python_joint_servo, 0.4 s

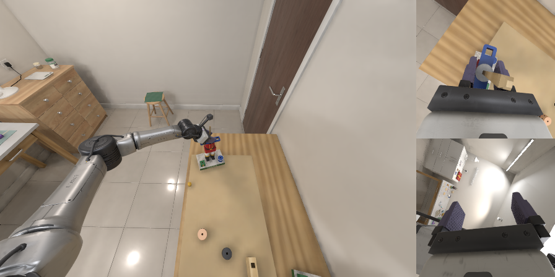R joints 139 6 9 103 143 -54 102, -157 -241 988, -85 49 -20, -41 -35 84, 94. L joints 66 44 -81 80 -101 34 -7, 676 228 239, 54 -46 -71, -65 -76 0, 35. Torso joints 489. Base. Head 25 51. Camera 229 32 833, 57 27 -78, 43 -90 0
right.servo_j([2.423, 0.113, 0.153, 1.792, 2.503, -0.937, 1.784])
right.gripper.move(0.094)
left.servo_j([1.145, 0.765, -1.412, 1.396, -1.759, 0.598, -0.125])
left.gripper.move(0.035)
torso.move(0.489)
base.move(0.000, 0.000, 0.000)
head.move(0.441, 0.891)

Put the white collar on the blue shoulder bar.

left.servo_j([1.142, 0.766, -1.413, 1.397, -1.760, 0.596, -0.125])
left.gripper.move(0.050)
